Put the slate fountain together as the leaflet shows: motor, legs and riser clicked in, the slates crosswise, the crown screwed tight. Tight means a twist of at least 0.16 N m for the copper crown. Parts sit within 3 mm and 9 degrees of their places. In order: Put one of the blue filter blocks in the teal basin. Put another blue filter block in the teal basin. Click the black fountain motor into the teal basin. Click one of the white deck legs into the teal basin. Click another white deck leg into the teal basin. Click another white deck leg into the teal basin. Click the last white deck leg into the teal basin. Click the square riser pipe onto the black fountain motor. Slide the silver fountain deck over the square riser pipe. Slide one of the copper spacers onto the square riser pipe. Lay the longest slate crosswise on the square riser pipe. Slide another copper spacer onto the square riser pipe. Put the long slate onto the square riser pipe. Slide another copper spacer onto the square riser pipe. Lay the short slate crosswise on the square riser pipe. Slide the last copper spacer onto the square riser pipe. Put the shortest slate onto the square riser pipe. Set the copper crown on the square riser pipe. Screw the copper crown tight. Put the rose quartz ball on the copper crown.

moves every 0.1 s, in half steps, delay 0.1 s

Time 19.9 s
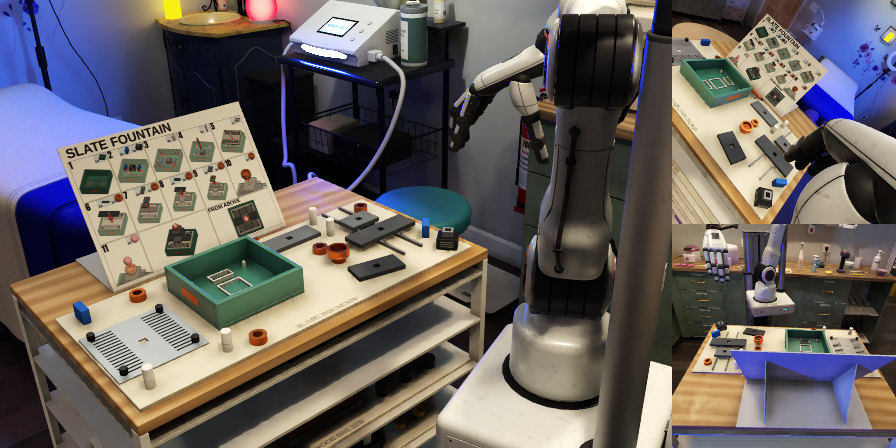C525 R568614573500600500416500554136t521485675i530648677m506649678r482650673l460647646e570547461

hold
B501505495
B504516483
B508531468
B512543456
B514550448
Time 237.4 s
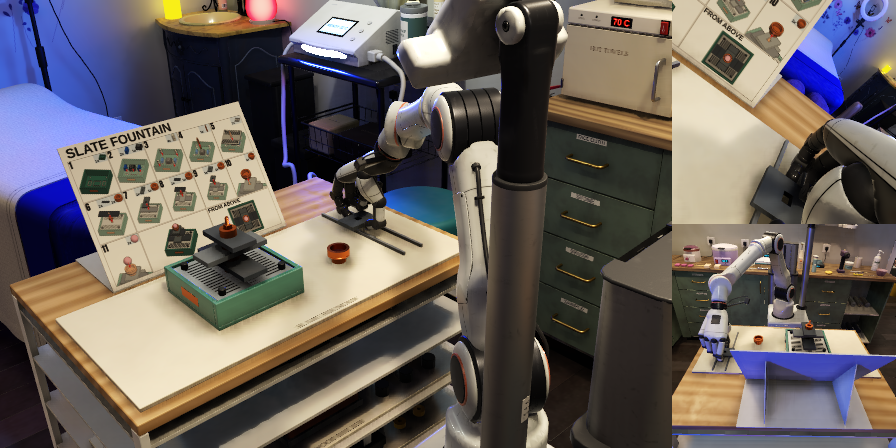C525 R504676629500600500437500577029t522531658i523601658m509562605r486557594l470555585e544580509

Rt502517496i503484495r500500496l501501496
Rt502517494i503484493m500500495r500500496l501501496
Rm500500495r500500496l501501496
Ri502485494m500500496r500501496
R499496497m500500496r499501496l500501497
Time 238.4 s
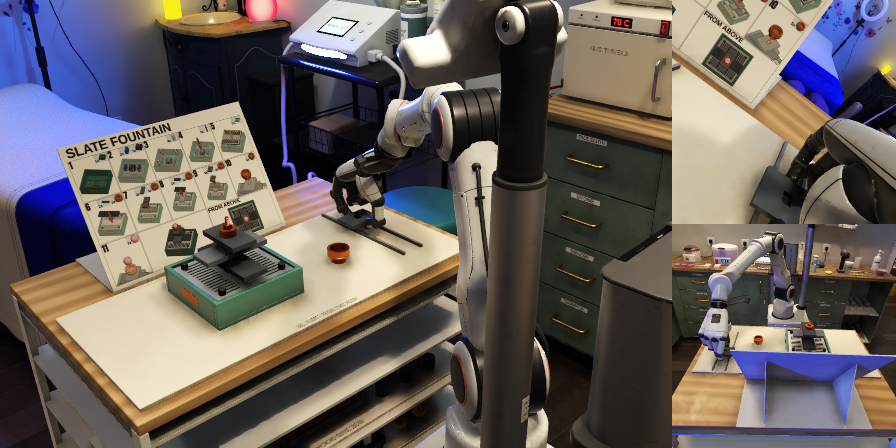C525 R504674629500600500437500577027t523533658i523600657m509562591r486558581l469559573e545580509

R500454500
R500464500
R501486498r499502499
hold
hold
R498472495
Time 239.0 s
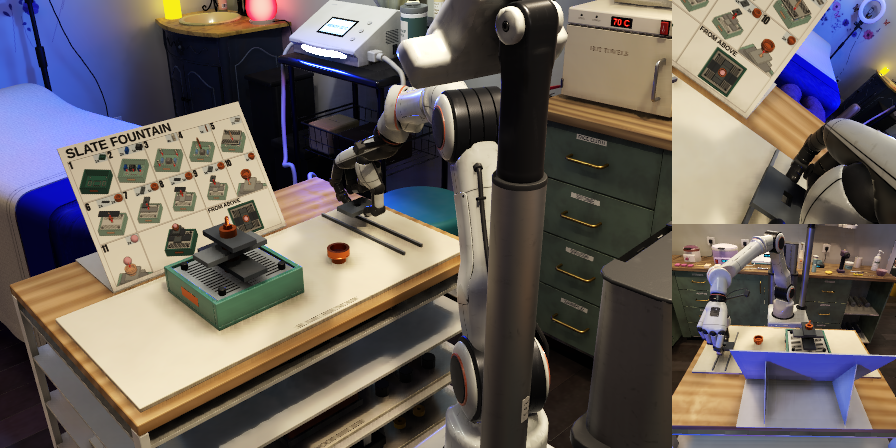C525 R504668629500600500437501577027t523533658i523600657m509564589r485561579l469559572e545579507

R492444489
R475422474
R457422457498500499500
R446428443
R443438432
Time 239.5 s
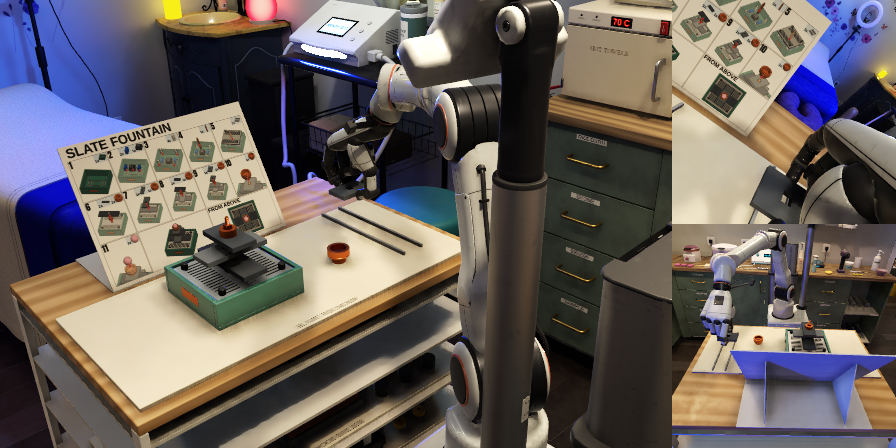C525 R497652622500600499437501577027t523533658i523600657m509564589r485561579l469559572e544575498

R440450428
R436456424
R436462424498498499500
R436464424
R435468426t502517494i502486496
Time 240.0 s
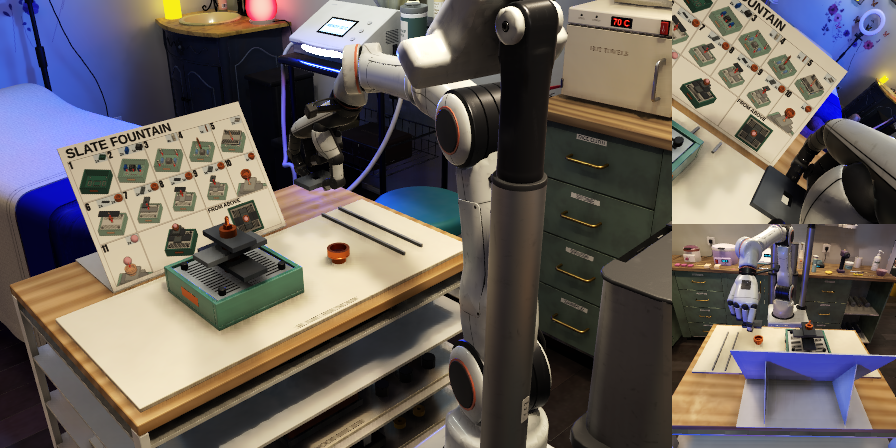C525 R481640604501600500437501577027t523533658i523600657m509564589r485561579l469559572e544572486

R432472426
R431478421
R429482416497498501500
R426482416
R425486418
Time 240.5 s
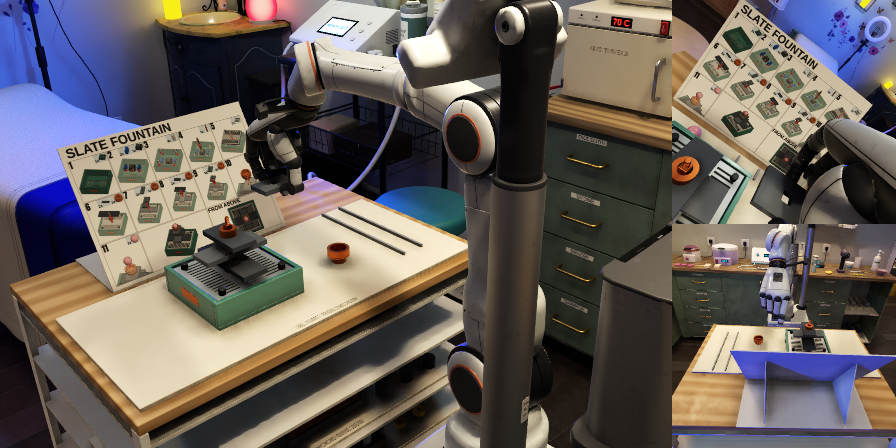C525 R462634582501600499436501577027t523534657i523600658m509564589r485561579l469559572e546571476

R430494423
R439504430497500501500
R456516450
R472526472
R489518492
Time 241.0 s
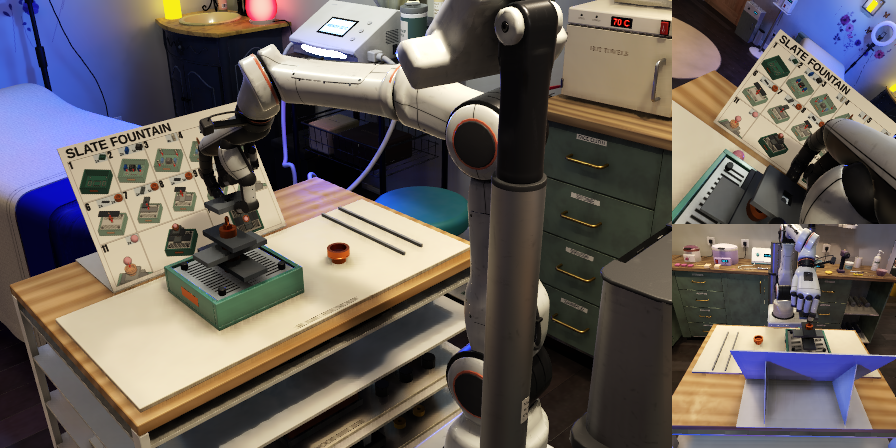C525 R444634563502600499436502577027t523534657i523600658m509564589r485561579l469559572e546571473

R498506499
hold
hold
hold
hold
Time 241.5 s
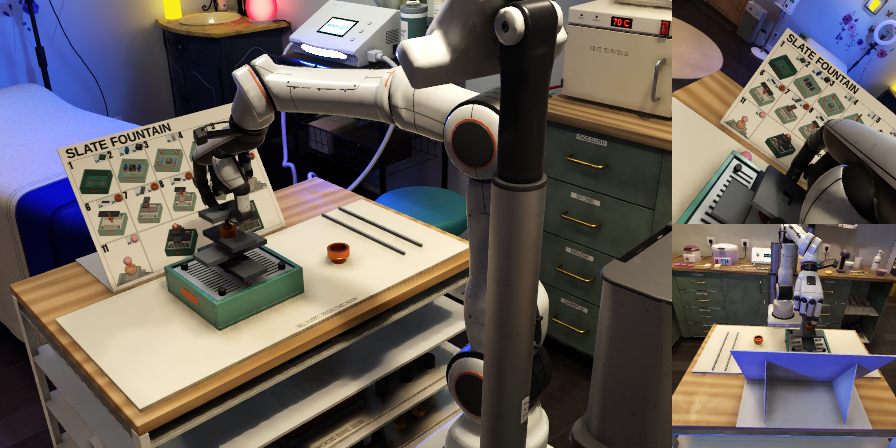C525 R443637562501600498436502577027t523534657i523600658m509564589r485561579l469559572e546571473

R504498500
hold
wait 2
R504500502502498501500
R506504501504496502500
R507514499
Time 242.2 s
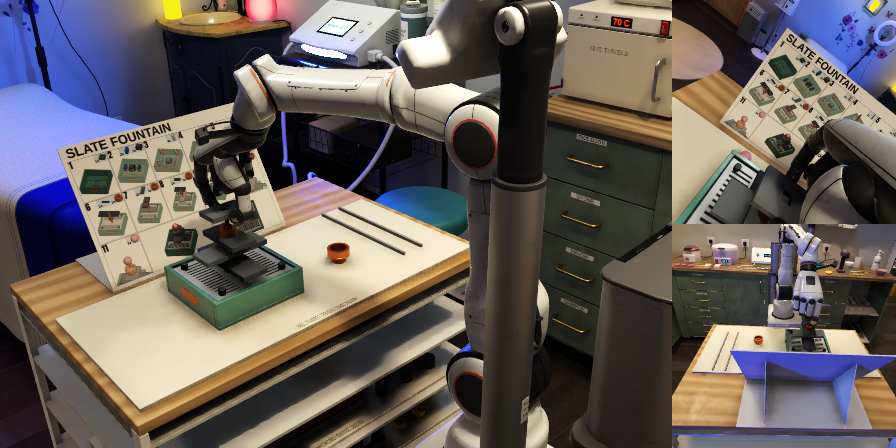C525 R443637562501600499435501576027t523534657i523600658m509564589r485561579l469559572e547571473

R505524498
R503516499
R503504499
hold
hold
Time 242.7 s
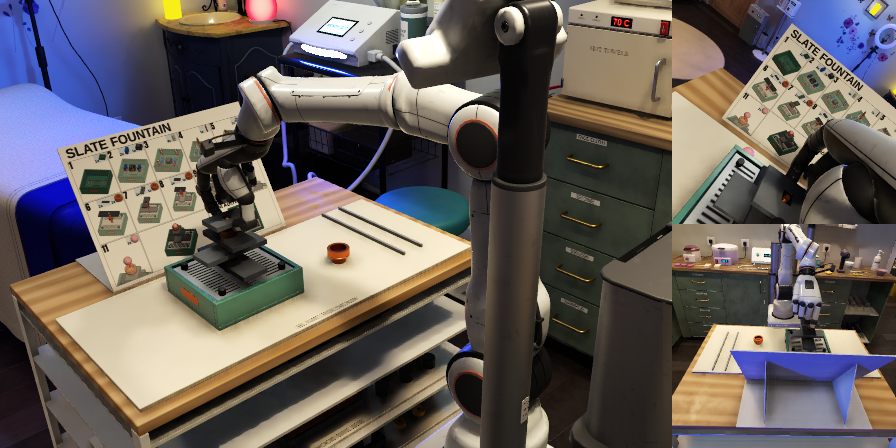C525 R444641562500600500435501576027t523534657i523600658m509564589r485561579l469559572e547571472

R502498501501500503500
R502502501
R501510498
R501516498
R503510499
R503502499
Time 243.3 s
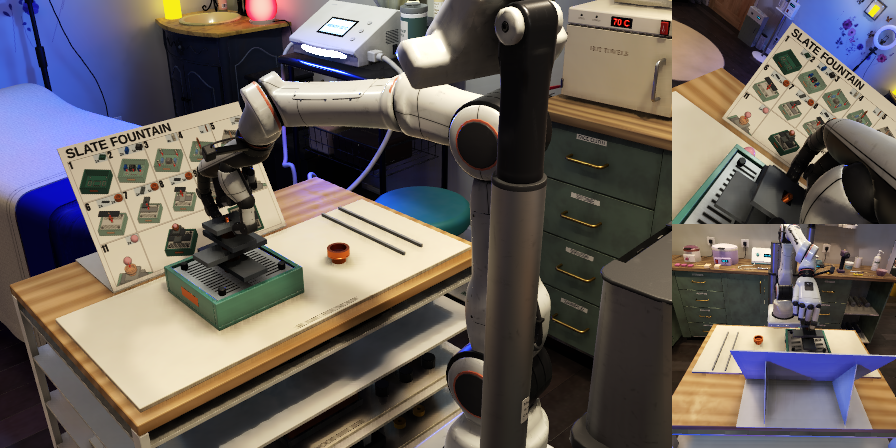C525 R444643562499600500435500576027t523534657i523600658m509564589r485561579l469559572e547571472

hold
hold
Rt500508497i501492498
Rt499500500i500499500
Rt500499502i500501502
Rt499499504i499501504
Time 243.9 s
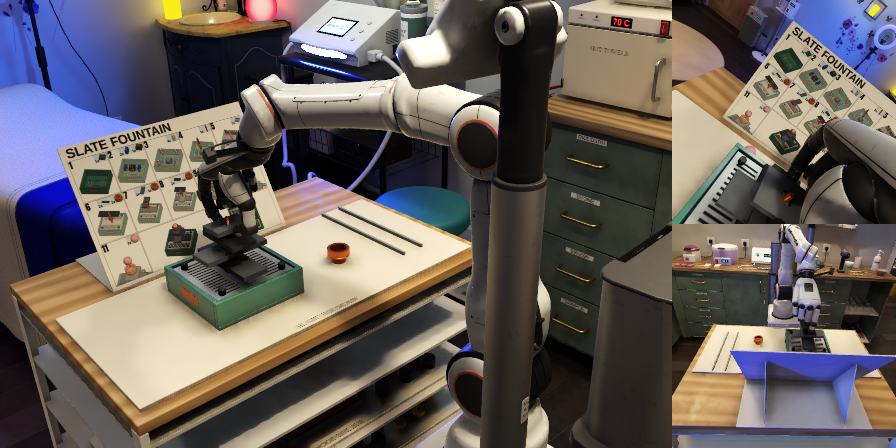C525 R444644562499600500435500576028t523532657i523601658m509564589r485561579l469559572e547571472

Rt501499505i499501505
Rt502498506i499501505
Rt499497507i499503507
Rt496499503i499503504m500499502r500499502l500499502
Rt500497502i500502502m500499506
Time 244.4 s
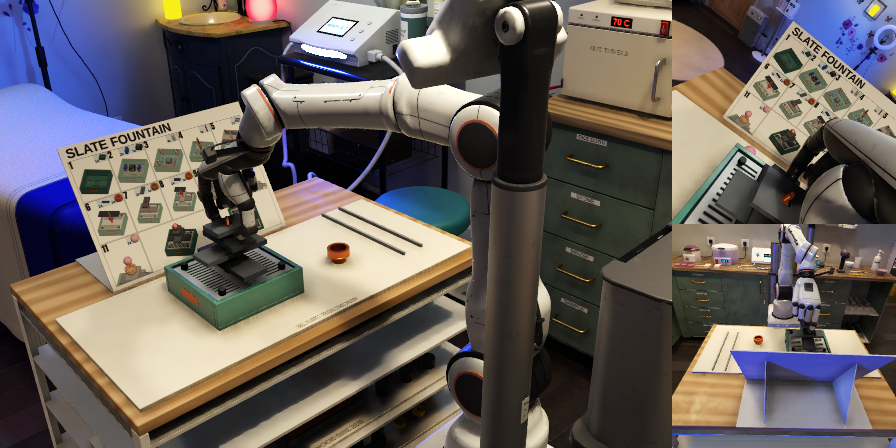C525 R444643562499600500435500576033t524529665i521604666m509564589r485561579l469559572e547571472

Rt498498500r500499502l500499502
R503496499t497497500i500502500r500499502l501500502
R504482497t498497500i500502500r500499503l501500502
R501476498i500501500m500500501l501500502
R501484498t502499500m500499505r500498504l500499502
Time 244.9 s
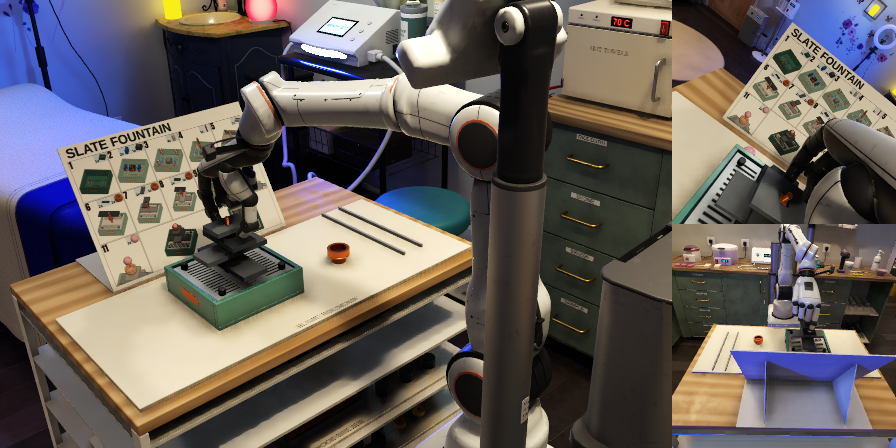C525 R444641562499600500435499576037t520527667i521607668m509563595r486559584l469558576e548571472

Rm500499507r500497505l500499502
Rt501499500m500500507r500497505l501497505
R502498501m500500505r500500503l501498505
Rt500498501i500502501m500500503l501499503
Rt501490506i502512507m499501517l501501502
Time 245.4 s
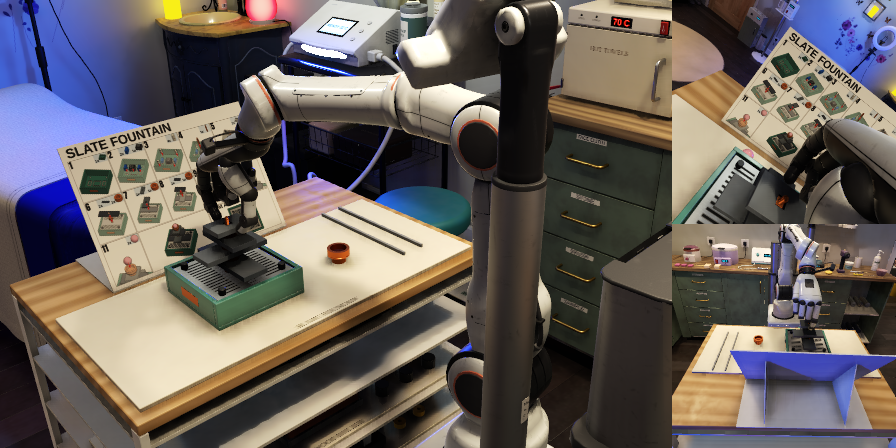C525 R444640562499600500435500576037t521526667i521607668m509562604r486556590l469555582e548571472

Rt501478510i504527510m498514545r500500501
Rt499470508i509529508m498555566r500500502
Rt497474503i508525501m501582551r500500503l500499501
Rt502484499i507512499m502568522l500499501
Rt501491498i504506498m502539504
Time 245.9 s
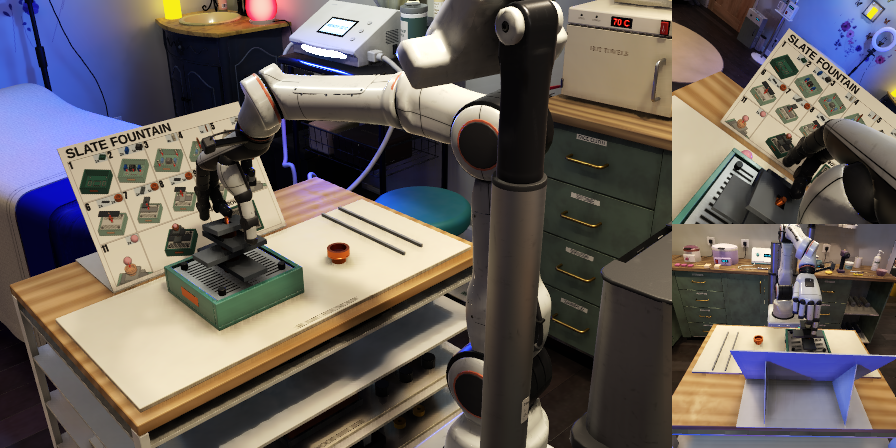C525 R444638562499600501435499576112t520493677i530643679m507610674r486557592l470556584e548570472

Rm501511499
hold
Rm500501500
hold
R507488504500496500500t500510502i500497500m500494500
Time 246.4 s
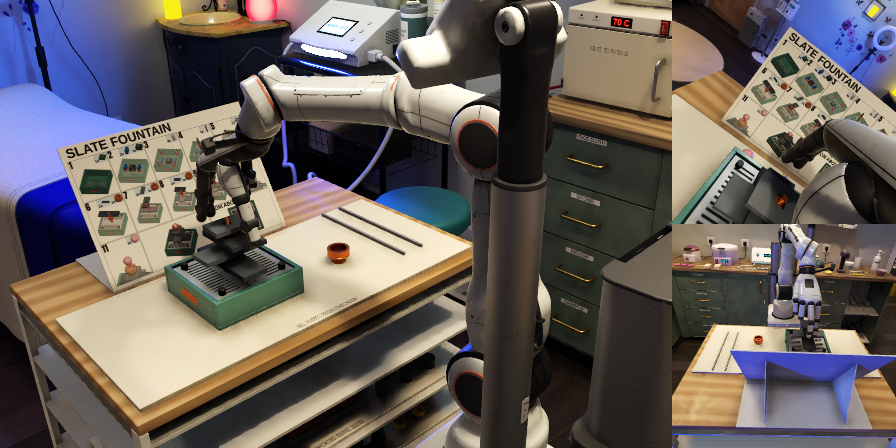C525 R444640562499600500435500576136t521484675i533644678m509650678r486557594l470555584e548571472

R517468511500488500500t500516502i500492500m500488500
R538458522500482500500t500515501i501493499m500488500
R567464532500474500500t500510500m500488500
R582478541500470500500t500509500i500494499m500488500
R587494545500470500500t500510500i500490500m500488500
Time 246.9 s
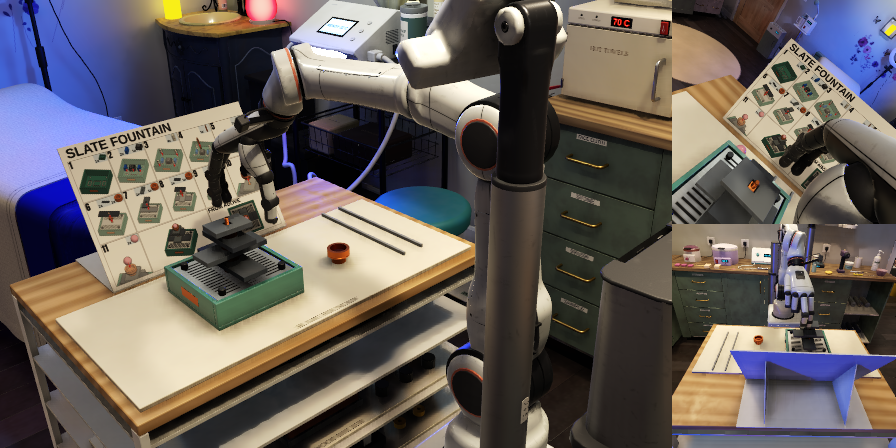C525 R456632569499600501421499561106t522504677i534633678m509631678r486557594l470555584e550570471

R586508547498470499500t500510500i500489500m500488500
R584520546498470499500t500509500i500489500m500488500
R579530543498470499500t500508500i500489500m500488500
R577540543498470499500t500508500i500489500m500488500
R574550541499470497500t500508500i500488500m500489500
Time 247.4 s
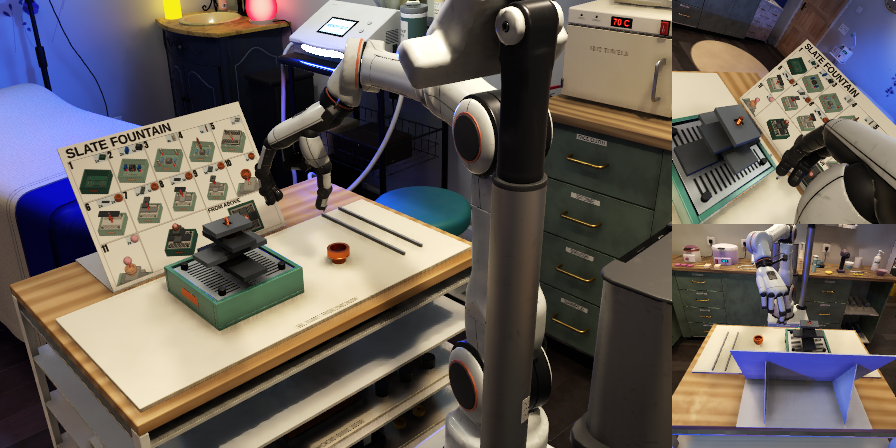C525 R477637580499600500408499538075t522518677i534616678m509613678r486557594l470555584e548571475

R569560536499470497500t500509500i500495500m500495500
R558570528499470497500t500502500i500494500m500497500
R543580522499470497500t500503500
R526576516499476497500t500501499i500498499m500498499
R511558508499484497500t500508499i500497499m500497499r500501498l501501498
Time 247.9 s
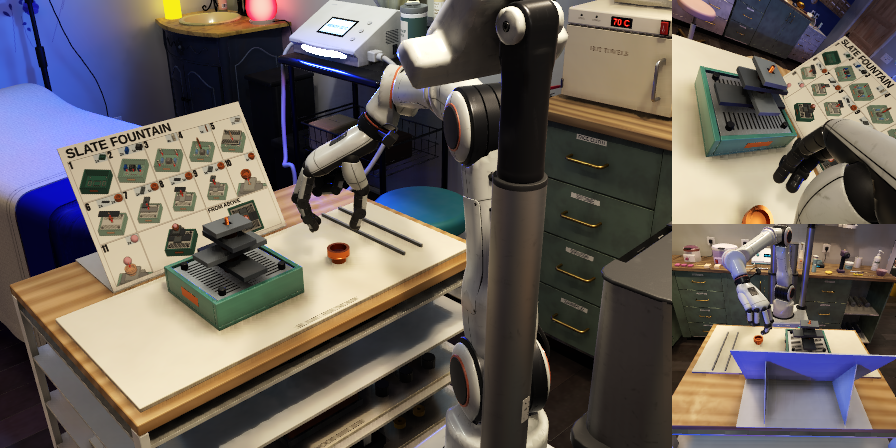C525 R492657589499600500400499508056t522527677i534604678m509604678r486557594l470555584e546573492

R503534499t500502500i500499500m500499500r500501500l501500500
R501512498500498500500t500504499i500497500m500499500r500500499l500500499
Rt500498500i500501500m500502500r500500501l500500501
R501498498m500502500r500500501l500500501
hold
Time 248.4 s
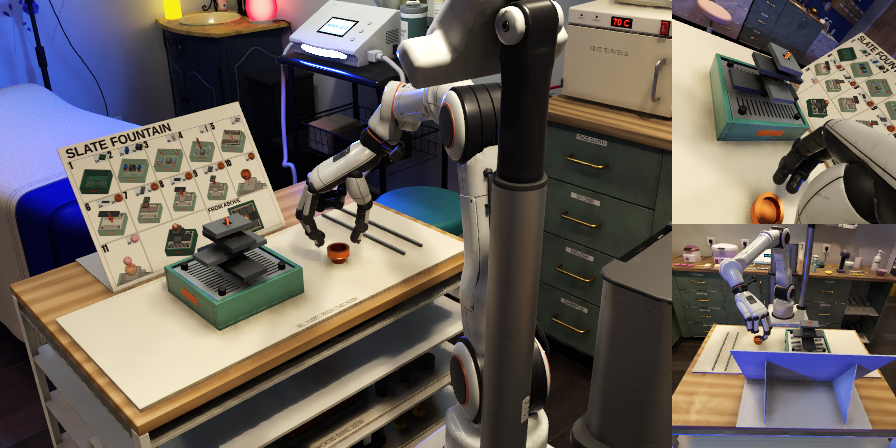C525 R493662589500600500400500505053t522529676i534603678m509604677r486557593l470556584e546574494

R501506498
R500520500
R498530499501500498500
R499530497
R501520498
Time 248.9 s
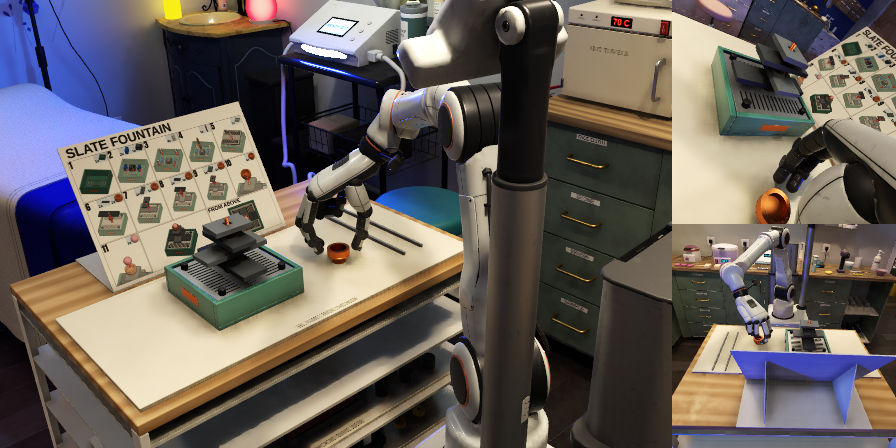C525 R492667589501600500400501505054t522529676i534604678m509604677r486557594l470556585e545574495

R501508498
hold
hold
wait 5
Rt500505500i500496500m500496500
hold
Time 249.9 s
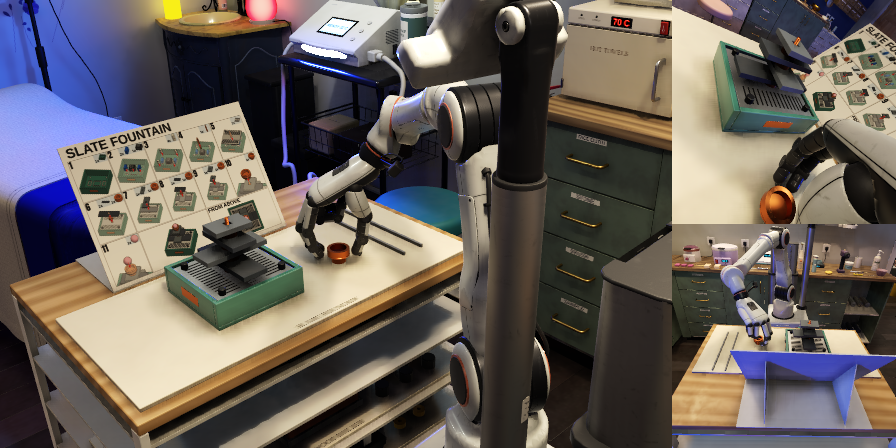C525 R493669589501600500400501505052t522530676i534603678m509603677r486557594l470556585e545575496

Ri500496500m500496500
Rt500503500i500496500m500496500
Rt500499500i500496500m500496500
Ri500496500m500496500
Ri500496500m500496500
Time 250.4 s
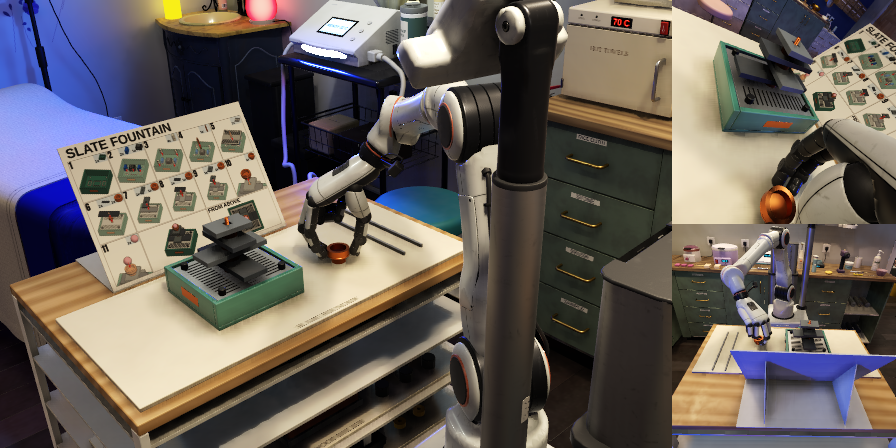C525 R493669589501600500400501505042t522533676i534597678m509597677r486557594l470556585e545575496

Ri500496500m500496500
R499500497i500502500m500496500
R499498497m500496500
R499494497t500505500i500498500m500499500
R499486497t501515497i499492499m500496498r500500497l500500497
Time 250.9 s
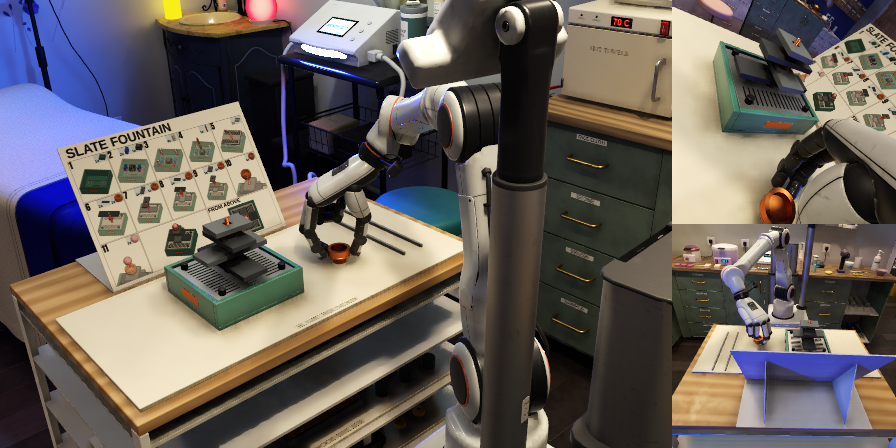C525 R492669589501600500400501505042t522531677i534597678m509592678r486557594l470556585e545575496

R500472500t501524494i498488497m499492496r500500496l501500496
R502454501500502500500t501521495m499490496r500500496l501501496
R501456498t501516497i499491498m500491497r500500496l501501496
R502478496t501518496i499490498m500491497r500500496
Rt502521495i499489497m500490496r500501496l501501497
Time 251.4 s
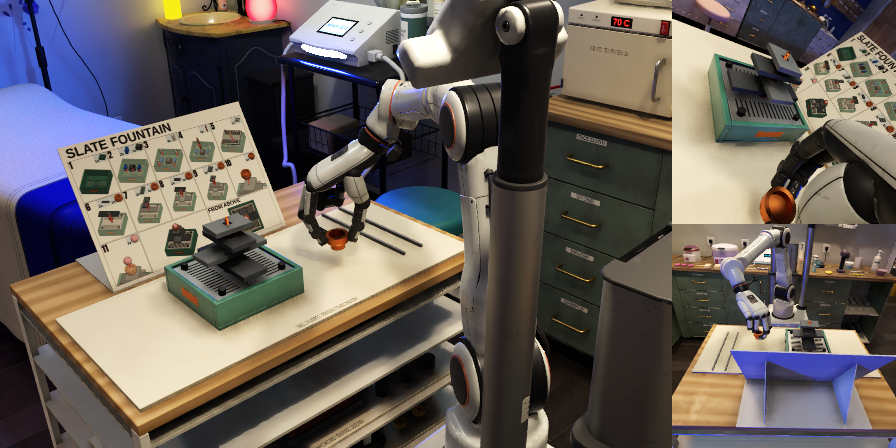C525 R492661589500600500400500506036t521535676i534593678m509592677r486557588l470557579e546574494

Rt502523494m500489496r500501496l500501497
Rt502525494i498487497m500487496r500501496l500501497
R498484499500494500500r499501496l500501497
R496458495500484500500
R485436490498476499500r499502498l500501498
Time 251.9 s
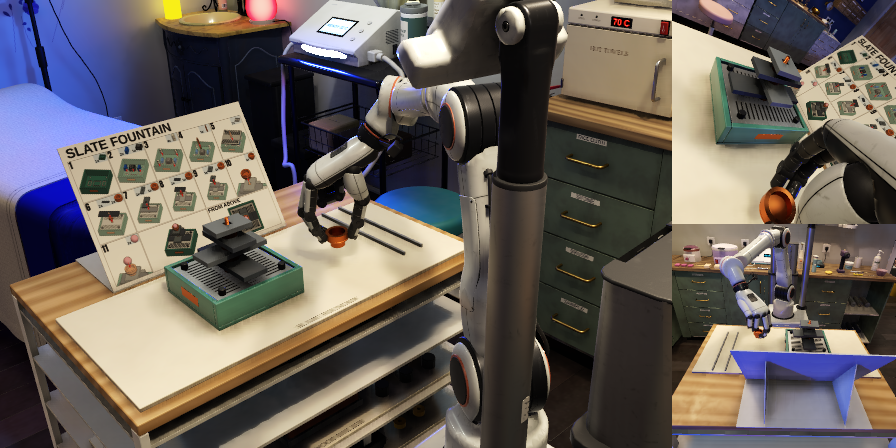C525 R492658588500600500400500502036t521535676i534593678m509592678r486558582l470558574e546574494

R471420482497470501500
R456418477497466501500
R444424469497464501500r500502498l500500499
R438436463496464498500
R433442460496462498500
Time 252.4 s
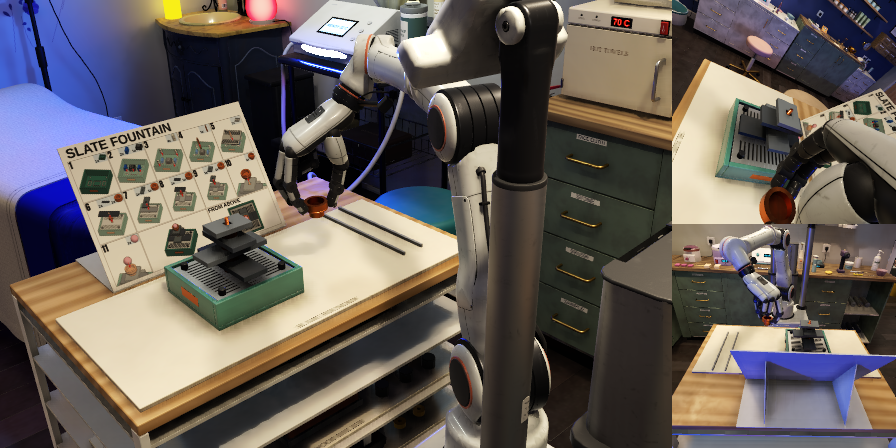C525 R479637581501600500405500469036t521535676i534593678m509592678r486561579l469559572e541576499

R428448460496464500500
R424454460496464500500
R419460456496464500500
R416468454496464500500
R415474451496464500500
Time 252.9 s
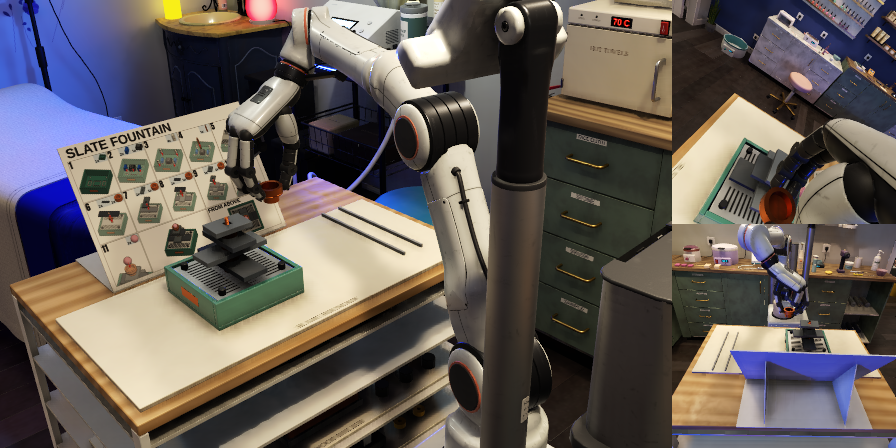C525 R461626571502600498419500441036t521535676i534593678m509592678r486561579l469559572e532581507

R415482451497464501500
R430500461497470501500
R458522476497480501500
R483528489497490501500
R497514494
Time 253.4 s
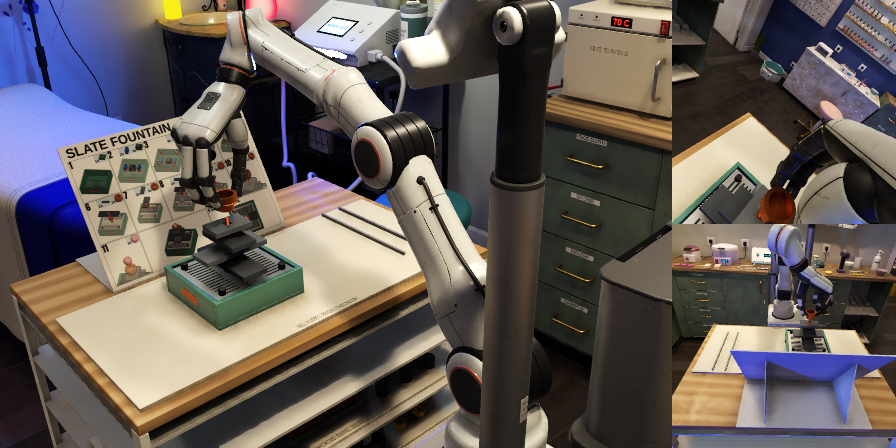C525 R443627562503600497438500421036t521535676i534593678m509592678r486561579l469559572e517590514

R501500498
hold
hold
hold
hold
R504498500
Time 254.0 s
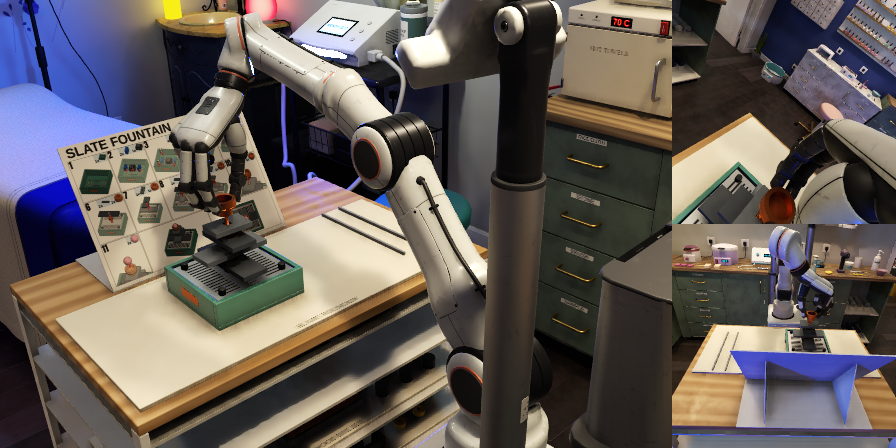C525 R442627562503600496438499421036t521535676i534593678m509592678r486561579l469559572e517590514

hold
hold
hold
R504502497498500499500
R505506496496500498500
